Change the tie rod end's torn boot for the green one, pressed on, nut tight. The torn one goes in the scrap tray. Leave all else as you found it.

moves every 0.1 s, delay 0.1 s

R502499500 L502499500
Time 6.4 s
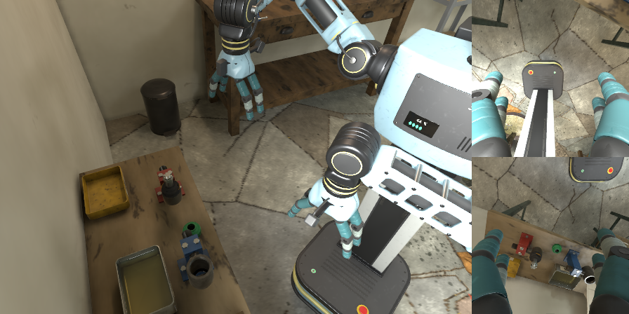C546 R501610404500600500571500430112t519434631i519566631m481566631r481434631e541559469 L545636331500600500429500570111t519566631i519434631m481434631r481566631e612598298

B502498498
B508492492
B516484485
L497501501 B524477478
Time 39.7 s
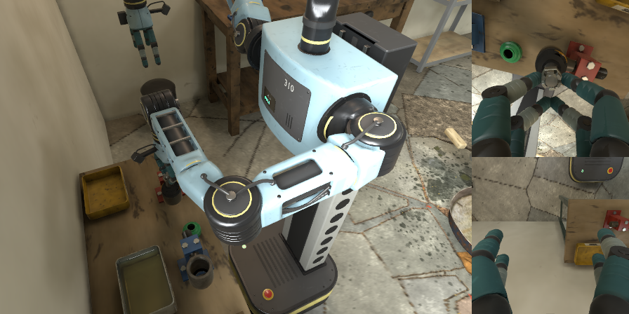C546 R433610467500600500540500408112t519434631i519566631m481566631r481434631e495560512 L459655384500600500436500577019t518519630i519483631m481495631r481506631e501605319

L497499503500466500500t500496499i500508497m500510496r500490496
L497499503500465500500t500495499i500509497m500511495r500488495
L497499502500465500500t500498500i500505498m500508497r500492497
L496499502500466500500t501496499i500507498m500509496r500491496
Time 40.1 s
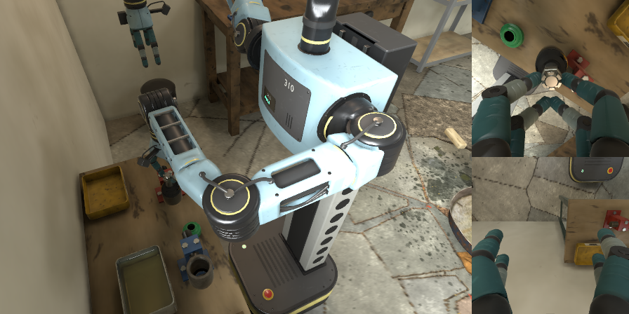C546 R433610467500600500540500408112t519434631i519566631m481566631r481434631e495560512 L457655385501600500409500542020t518520631i519483631m481494631r481506631e500605322

L496499501500466500500t501497499i500504498m500507497r500493497
L496499500500466501500i500504499e498504506
L496499500500465501500i500506498m500509496r500491496e498504506
L496499500500465500500i500505499m500507497r500493497e498505507
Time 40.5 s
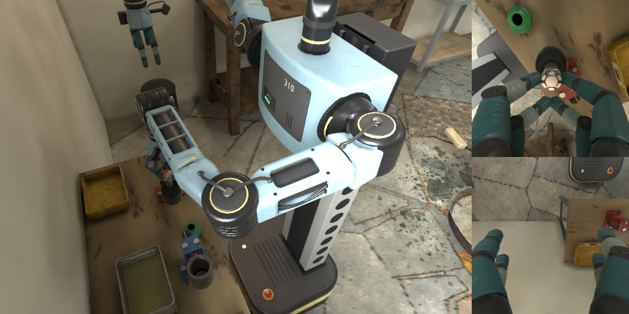C546 R433610467500600500540500408112t519434631i519566631m481566631r481434631e495560512 L456655385500600500401500510020t519520630i519483631m481494631r481506631e499606323

L495499499500465500500
L496499499500466500500
L496499498500466500500
L496499498499466500500i500506497m500509496r500491496
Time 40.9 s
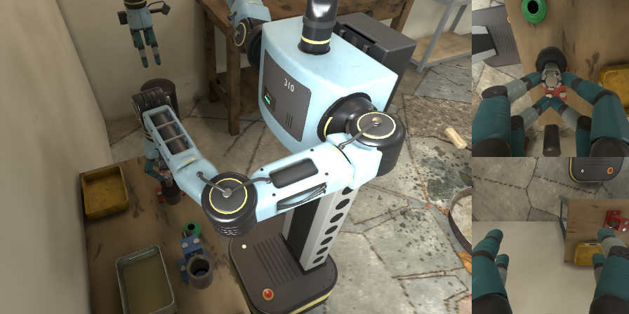C546 R433610467500600500540500408112t519434631i519566631m481566631r481434631e495559512 L454655385501600500406501467020t519520630i519483631m481494631r481506631e499608324

L496500497499466500500i500505498m500507497r500493497
L497499497500465501500
L497499496500465501500
L498499496500465501500
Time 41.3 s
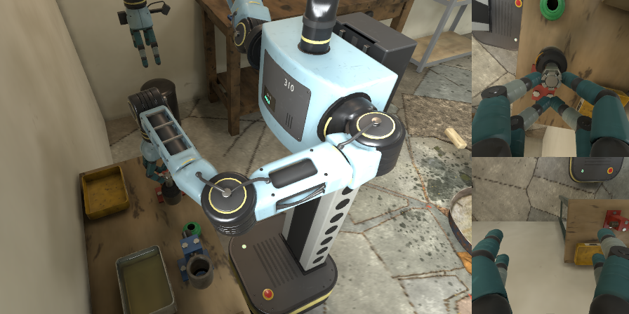C546 R433610467500600500540500408112t519434631i519566631m481566631r481434631e495559512 L452655385500600500426500433020t519520630i519483631m481494631r481506631e499608325

L498499495500466500500
L499499495500466500500
L499499495500466500500
L500499494500465500500
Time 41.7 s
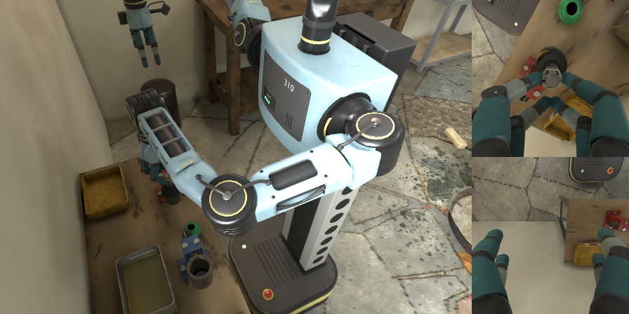C546 R433610467500600500540500408112t519434631i519566631m481566631r481434631e495559512 L451655383500600500452500412020t519520630i519483630m481494631r481506631e499609325

L500499494500466500500
L501499494500469500500
L501499495500473500500
L502499496500479500500
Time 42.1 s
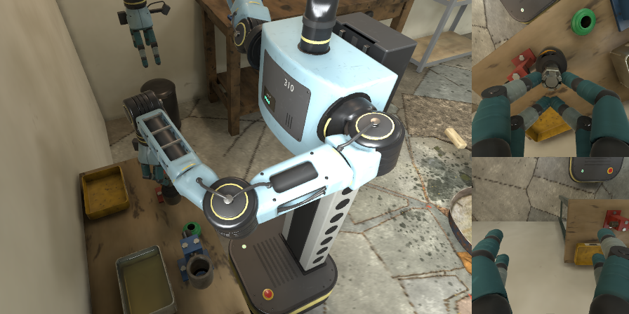C546 R433610467500600500540500408112t519434631i519566631m481566631r481434631e495559512 L450655382500600500491500400020t519520630i519483631m481494631r481506631e500610324

L502499497500484500500
hold
L502499498500495500500
hold
